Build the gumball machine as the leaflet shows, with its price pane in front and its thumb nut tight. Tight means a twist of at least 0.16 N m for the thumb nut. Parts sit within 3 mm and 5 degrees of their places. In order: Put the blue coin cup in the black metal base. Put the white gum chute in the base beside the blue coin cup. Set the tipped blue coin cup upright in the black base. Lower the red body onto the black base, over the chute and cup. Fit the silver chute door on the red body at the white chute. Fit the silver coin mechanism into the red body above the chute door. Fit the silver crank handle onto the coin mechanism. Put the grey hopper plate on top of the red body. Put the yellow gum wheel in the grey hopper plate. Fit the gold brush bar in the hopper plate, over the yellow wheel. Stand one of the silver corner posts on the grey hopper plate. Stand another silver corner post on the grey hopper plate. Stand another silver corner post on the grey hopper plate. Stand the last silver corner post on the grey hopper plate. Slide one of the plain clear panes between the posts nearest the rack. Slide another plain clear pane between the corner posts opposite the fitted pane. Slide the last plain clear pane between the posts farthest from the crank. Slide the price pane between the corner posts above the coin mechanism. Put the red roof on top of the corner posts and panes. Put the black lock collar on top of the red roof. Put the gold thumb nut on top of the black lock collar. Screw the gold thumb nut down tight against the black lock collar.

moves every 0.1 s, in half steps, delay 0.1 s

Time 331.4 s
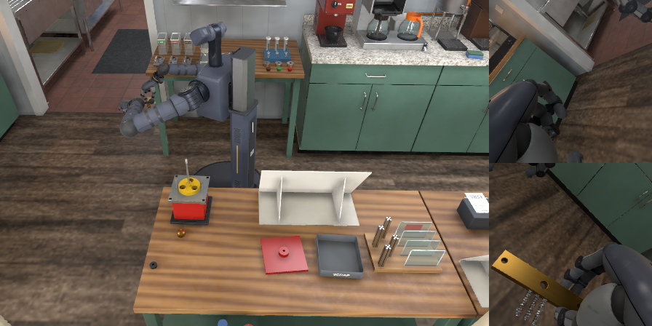C541 R345819780495600499402495481018t515530624i523563625m506563625r490543556l478542551e443786818 L322818734466593516558534426027t516482606i516424607m506456574r490460566l479461560e359768628

R502476499e502476499 L500478500e500476500
R502472499e500472500 L500472500e500472500
R500464500e500466500 L500466500e500466500
R500458500e500460500 L500458500e500460500
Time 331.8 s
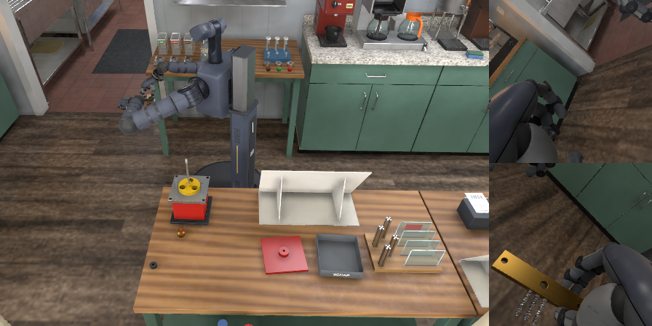C541 R345813780495600499402495481018t515530624i523563625m506563625r490543556l478542551e443779818 L321813734466593516558534426027t516482606i516424607m506456574r490460566l479461560e359762629

R500454500e498456501 L500454500e500456500
R500450500e498454501 L500450500e499454498
R500450500e498454501 L502450499e499454498
R500452500e498456501 L502452499e499456498
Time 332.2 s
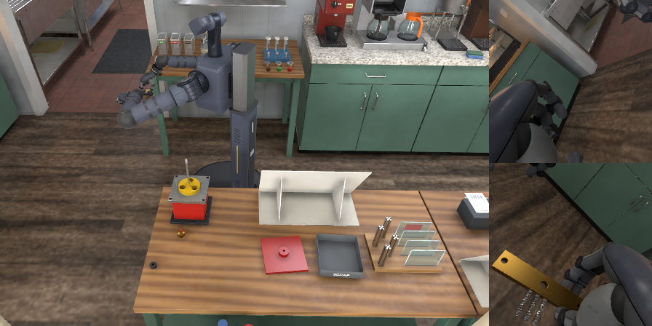C541 R345803780495600499402495481018t515530624i523563625m506563625r490543556l478542551e443769818 L321802734466593516558534426027t516482606i516424607m506456574r490460566l479461560e359752628

R500458500e500460500 L500458500e500460500
R500460500e500460500 L500462500e500460500
R502460499e500460500 L500462500e500460500
R500458500e500460500 L500458500e500460500
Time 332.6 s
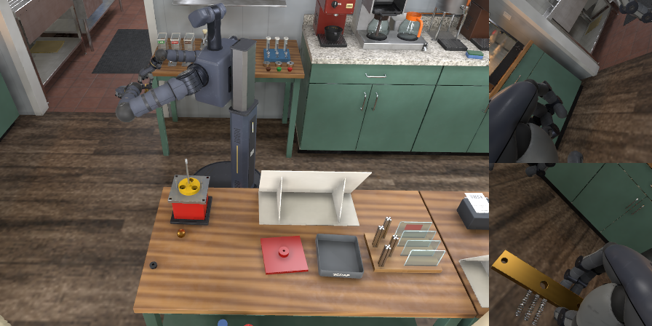C541 R345793780495600499402495481018t515530624i523563625m506563625r490543556l478542551e443760818 L321793734466593516558534426027t516482606i516424607m506456574r490460566l479461560e359743628

R500460500e500460500 L500460500e500460500
R500458500e500460500 L502460499e500460500
R501460502e500460500 L500460500e500460500
R502462499e502460499 L500460500e500460500
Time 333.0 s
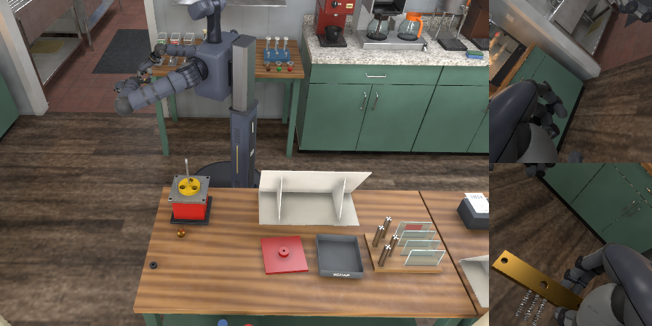C541 R345784780495600499402495481018t515530624i523563625m506563625r490543556l478542551e443751818 L321784734466593516558534426027t516482606i516424607m506456574r490460566l479461560e359734628

R502458499e500458500 L501458502e500458500
R500454500e498458501 L501456502e500458500
R500460500e500460500 L500462500e500462500
R500460500e500460500 L500460500e500460500
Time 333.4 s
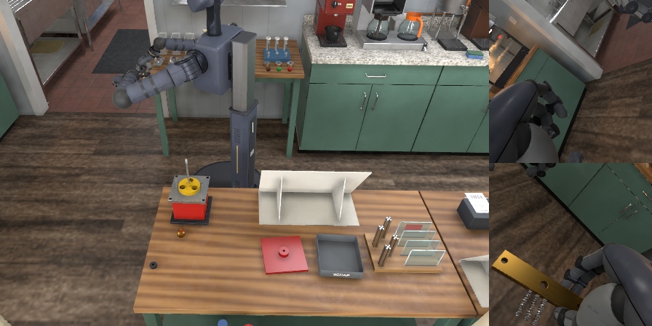C541 R345775780495600499402495481018t515530624i523563625m506563625r490543556l478542551e443742818 L321775734466593516558534426027t516482606i516424607m506456574r490460566l479461560e359725628

R500458500e500460500 L502458499e500458500
R500458500e500460500 L502460499e500460500
R502460499e500460500 L500462500e500462500
R500462500e500460500 L500460500e500462500
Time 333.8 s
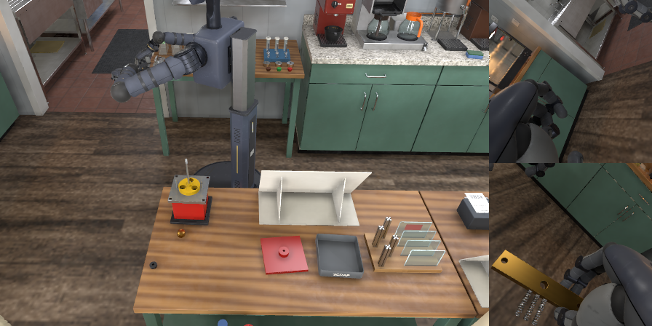C541 R345766780495600499402495481018t515530624i523563625m506563625r490543556l478542551e443733818 L322766734466593516558534426027t516482606i516424607m506456574r490460566l479461560e359716628

R500462500e500460500 L500460500e500460500
R500458500e500460500 L500458500e500458500
R502458499e500460500 L500458500e500460500
R502460499e500460500 L502462499e500462500
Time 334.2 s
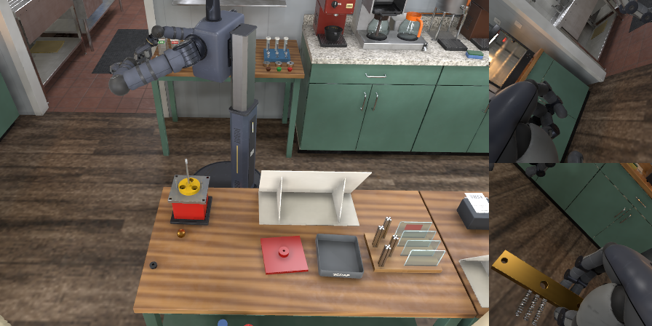C541 R345757780495600499402495481018t515530624i523563625m506563625r490543556l478542551e443725818 L321757734466593516558534426027t516482606i516424607m506456574r490460566l479461560e359707628

R501458502e500460500 L502460499e500460500
R500456500e500460500 L500458500e500458500
R500460500e500460500 L500460500e500460500
R500460500e500460500 L500460500e500460500
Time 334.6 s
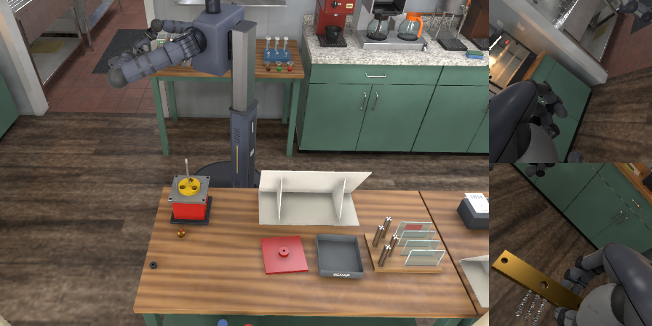C541 R345748780495600499402495481018t515530624i523563625m506563625r490543556l478542551e443716818 L321748734466593516558534426027t516482606i516424607m506456574r490460566l479461560e359698628

R500460500e500460500 L500460500e500460500
R500460500e500460500 L500460500e500460500
R500458500e500460500 L501460502e500460500
R502458499e500458500 L501458502e500460500
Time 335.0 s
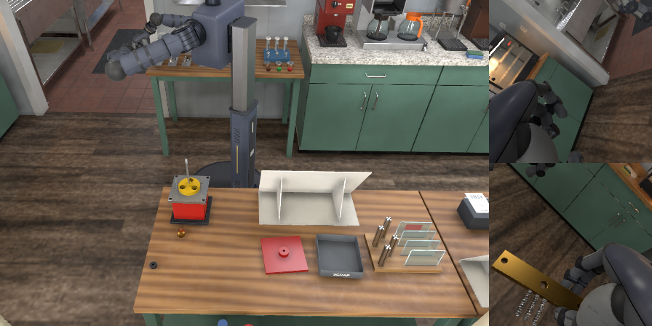C541 R345740780495600499402495481018t515530624i523563625m506563625r490543556l478542551e443707818 L321739734466593516558534426027t516482606i516424607m506456574r490460566l479461560e359689628

R502458499e500458500 L500458500e500458500
R500458500e500458500 L502458499e500458500
R500458500e500458500 L502458499e500458500
R500458500e500458500 L500458500e500458500
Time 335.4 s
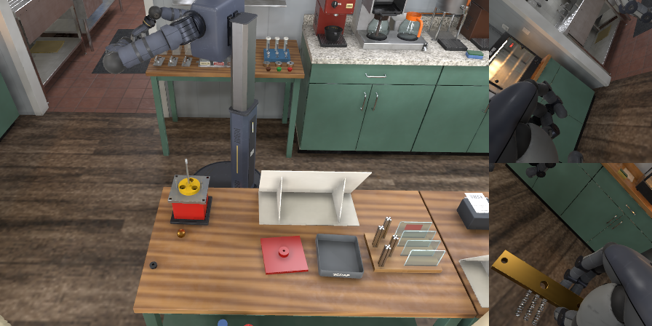C541 R345730780495600499402495481018t515530624i523563625m506563625r490543556l478542551e443697818 L322730734466593516558534426027t516482606i516424607m506456574r490460566l479461560e359680628

R500460500e500460500 L500460500e500460500
R500464500e502462499 L500464500e500462500
R502470499e503464497 L500472500e501466502
R503476500e503472500 L500478500e501474502
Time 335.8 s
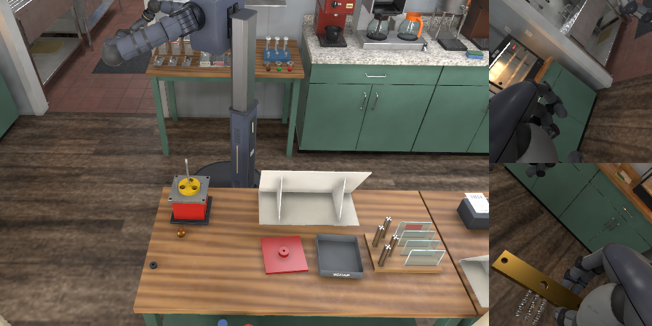C541 R345722780495600499402495481018t515530624i523563625m506563625r490543556l478542551e443689818 L321722734466593516558534426027t516482606i516424607m506456574r490460566l479461560e359671629

R501484502 L500484500
R500490500e500492500 L500490500e500492500
L500494500
hold
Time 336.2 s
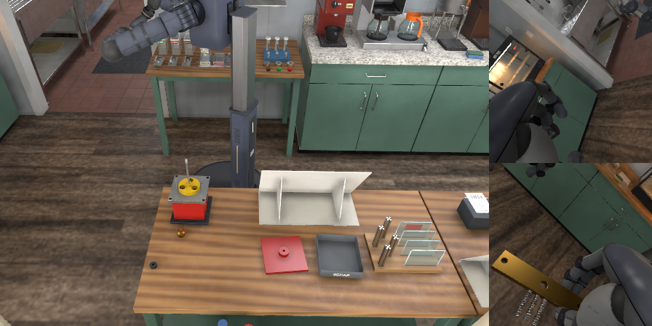C541 R345719780495600499402495481018t515530624i523563625m506563625r490543556l478542551e443686818 L321719734466593516558534426027t516482606i516424607m506456574r490460566l479461560e359669629

hold
hold
R500498500 L500498497 B499500497
B494500487
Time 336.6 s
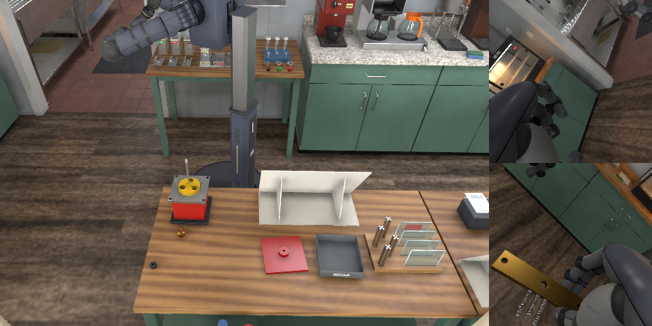C541 R345719780495600499402495481018t515530624i523563625m506563625r490543556l478542551e444687818 L322719734466593516558534426027t516482606i516424607m506456574r490460566l479461560e359669629

R500498500 B487500472
R506496501 L505496503 B480501457
R511494501 B474501445
R511494504 L511494504 B470502437
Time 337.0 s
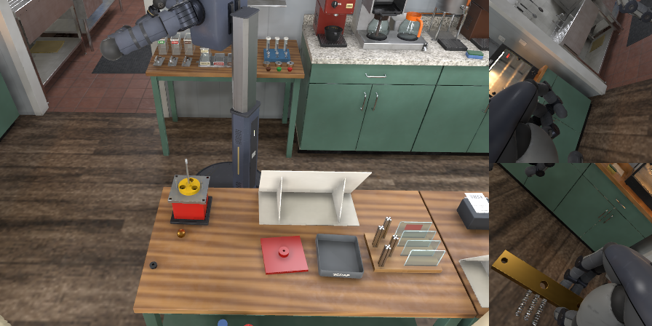C541 R359720789495600500401495491018t515530624i523563625m506563625r490543556l478542551e465686816 L331720746468593520550534420027t516482606i516424607m506456574r490460566l479461560e359669639

B468502432
R502498499 L502498499 B468502432
B470502437
B473502444
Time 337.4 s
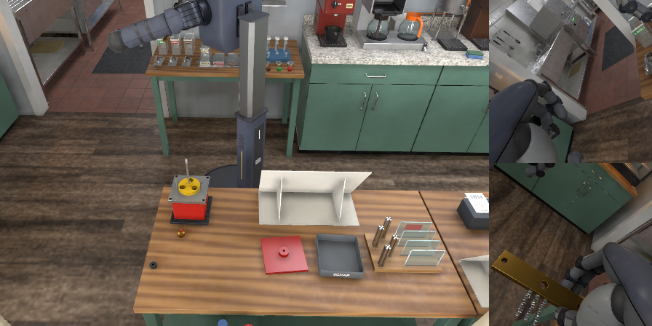C541 R393719804495600500401495511018t515530624i523563625m506563625r490543556l478542551e502686808 L357719767473593526533534412027t516482606i516424607m506456574r490460566l479461560e360669657

B478501455
R497500500 B484501469
R494500499 L494502499 B492500484
R492502499 L493502498 B495500496
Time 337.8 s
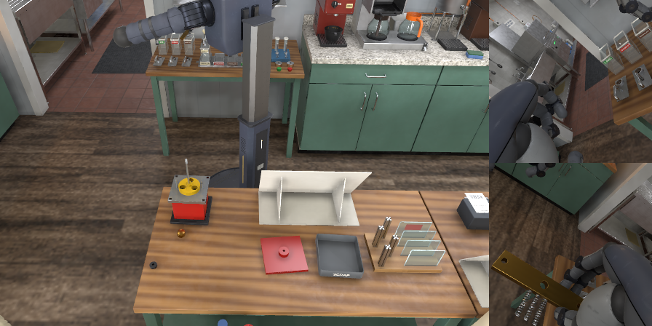C541 R414719808494600501403494524018t515530624i523563625m506563625r490543556l478542551e519687801 L374718777476593529521534408027t516482606i516424607m506456574r490460566l479461560e363669665

R490502500 L492504499 B489500501
B478500501
B467500501
B457500501
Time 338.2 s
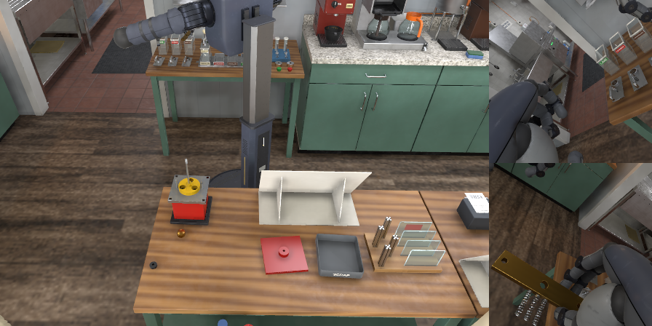C541 R416720804495600501403495524018t515530624i523563625m506563625r490543556l478542551e524687794 L376720772477593528522533408027t516482606i516424607m506456574r490460566l479461560e369669658

B449500501
B443500501
B438500501
B436500501
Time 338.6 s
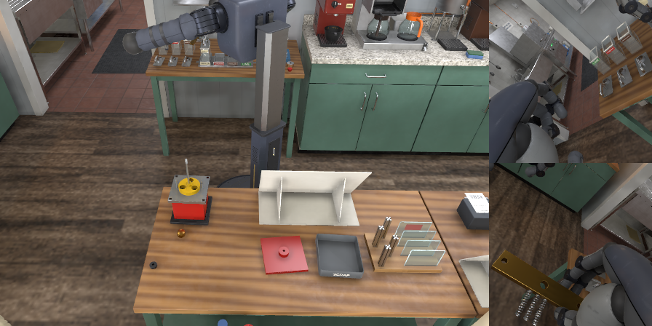C541 R433719784495600501403494524018t515530624i523563625m506563625r490543556l478542551e540687775 L393719752476593529521534409027t516482606i516424607m506456574r490460566l479461560e385669638

B436500501
B437500501
B441500501
B446500501
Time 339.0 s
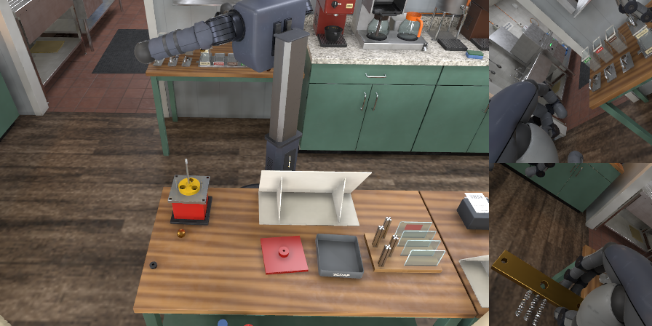C541 R450719763495600501403495523018t515530624i523563625m506563625r490543556l478542551e557687754 L410719731476593529522534409027t516482606i516424607m506456574r490460566l479461560e403669617

B454500501
B463500501
B473500500
B484500500
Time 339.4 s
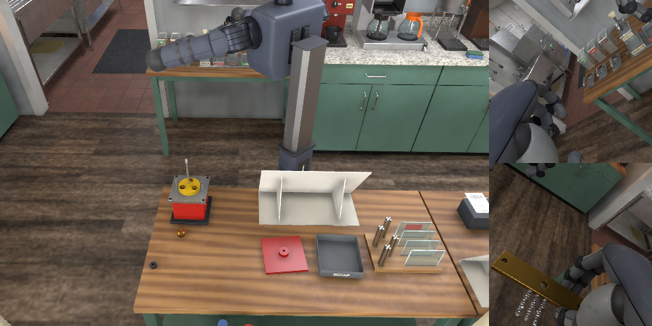C541 R463719748494600501403494523018t515530624i523563625m506563625r490543556l478542551e568687741 L422718716476592529522535409027t516482606i516424607m506456574r490460566l479461560e414669603

B494500501
B500500504
L495502504 B501500510
B500500517
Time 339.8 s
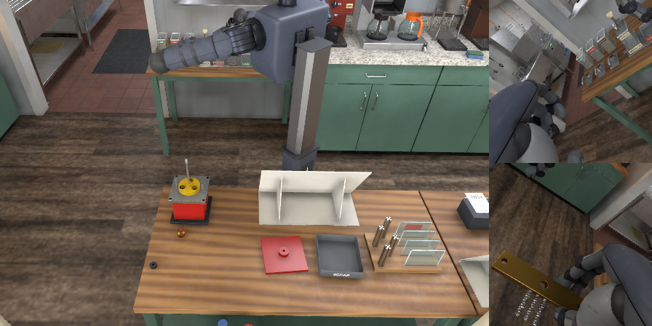C541 R463719746495600501403494522018t515530624i523563625m506563625r490543556l478542551e567687741 L423719713475593529523534409027t516482606i516424607m506456574r490460566l479461560e415669600

B500500524
L502496493 B500500530
R499498496 L501498494 B500500537
B500500543
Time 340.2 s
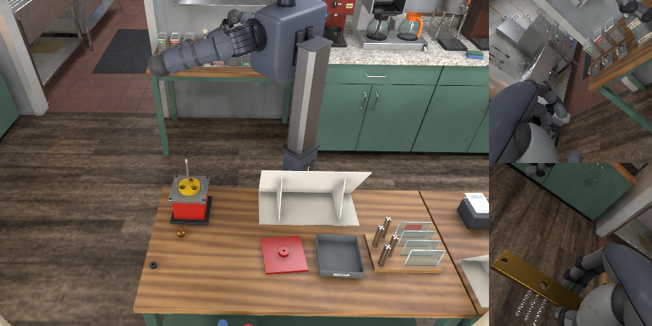C541 R453719738495600501401495514018t515530624i523563625m506563625r490543556l478542551e556687742 L416719702473593527530534411027t516482606i516424607m506456574r490460566l479461560e417669588

R497500500 B500500548
B500500553
R500498497 L500500497 B500500559
B500500563
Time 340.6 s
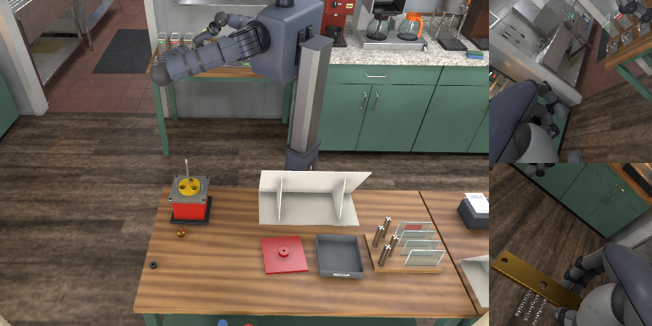C541 R436719723495600500400495499018t515530624i523563625m506563625r490543556l478542551e536687742 L404719682470593522543534417027t516482606i516424607m506456574r490460566l479461560e424669567

B500500567
B500500571
B500500575
B500500577
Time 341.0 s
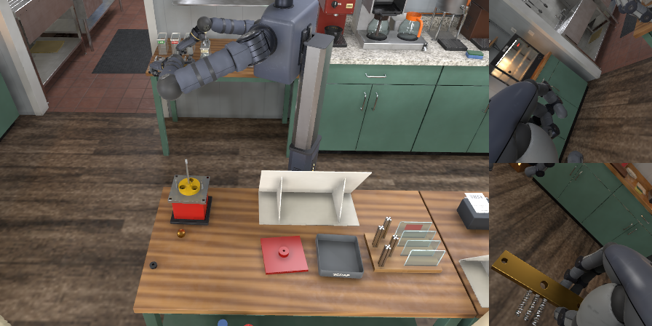C541 R417719696495600499403495478018t515530624i523563625m506563625r490543556l478542551e510687736 L395719650466593515560534428027t516482606i516424607m506456574r490460566l479461560e439669542

R500498497 L500498497 B500500579
B500500581
B500500583
B500500583
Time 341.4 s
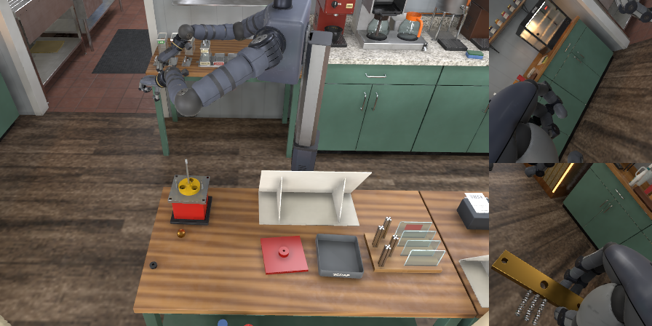C541 R402719662495600497411495455018t515530624i523563625m506563625r490543556l478542551e482687723 L392719611463593506576534445027t516482606i516424607m506456574r490460566l479461560e462669518

B500500583
B500500583
B500500582
B500500581
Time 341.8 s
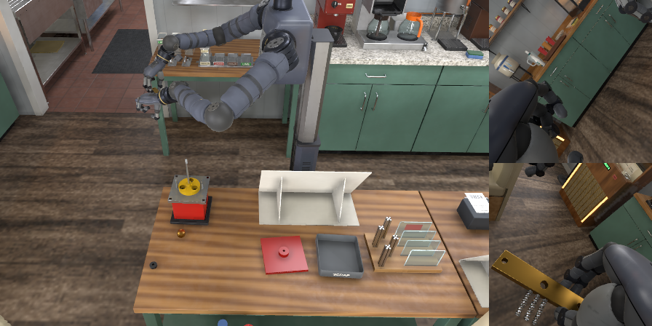C541 R396719624496600496425495434018t515530624i523563625m506563625r490543556l478542551e459687704 L400719572463593497588534466027t516482606i516424607m506456574r490460566l479461560e490669499

B500500579
B500500576
B500500573
B500500570
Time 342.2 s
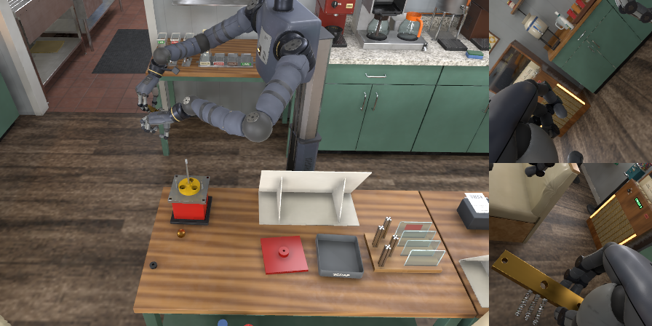C541 R400719588497600496443495418018t515530624i523563625m506563625r490543556l478542551e442687681 L416719538464593488593534488027t516482606i516424607m506456574r490460566l479461560e521669489

B500500565
B500500561
L500500503 B500500556
R500500503 B500500551
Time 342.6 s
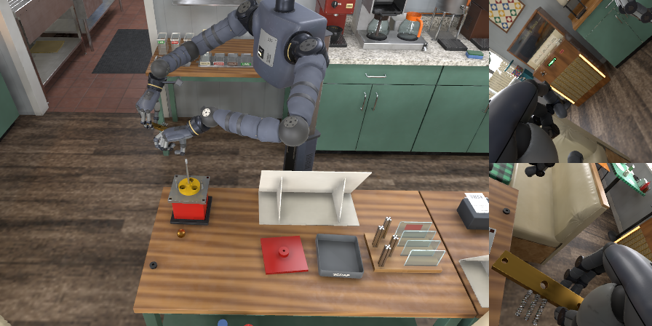C541 R409719559498600495461495408018t515530624i523563625m506563625r490543556l478542551e432687659 L434719514467593481594534506027t516482606i516424607m506456574r490460566l479461560e546669487

B500500545
B500500540
R500498503 B500500534
B500500528
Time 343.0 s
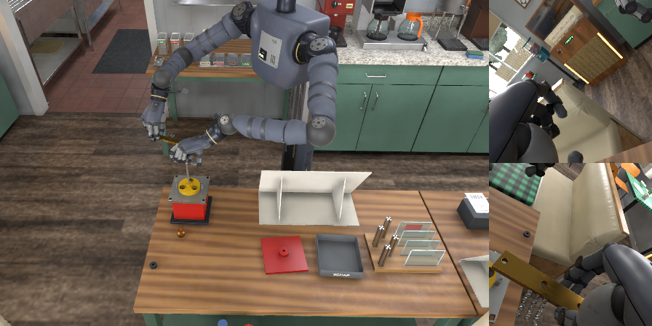C541 R419719541499600495474495404018t515530624i523563625m506563625r490543556l478542551e428687645 L450719500470593477592534519027t516482606i516424607m506456574r490460566l479461560e563669488

L498498501 B500500521
L497498503 B500500514
R498500504 B500500508
L498500504
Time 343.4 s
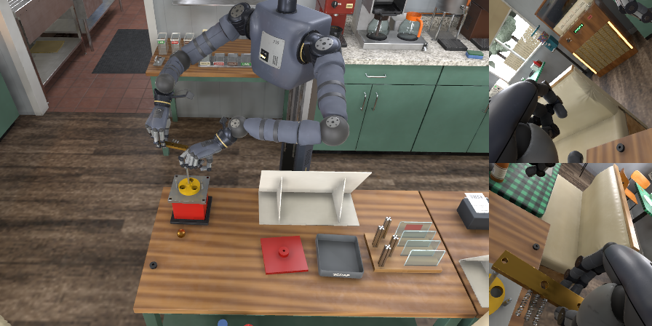C541 R424719534499600495479495402018t515530624i523563625m506563625r490543556l478542551e427687639 L457719495472593475591534524027t516482606i516424607m506456574r490460566l479461560e569669489

hold
R500498500
hold
L502500499
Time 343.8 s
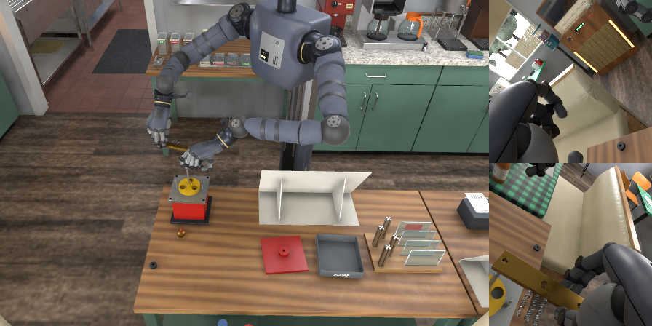C541 R424719534499600495479495402018t515530624i523563625m506563625r490543556l478542551e427687639 L457719495472593475591534524027t516482606i516424607m506456574r490460566l479461560e569669489

hold
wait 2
R504500499500498500500 L497508503500500503500
R509502495502496499500 L495518504500502503500
R515504493500494497500t502528489i498484494 L492528506501502504500
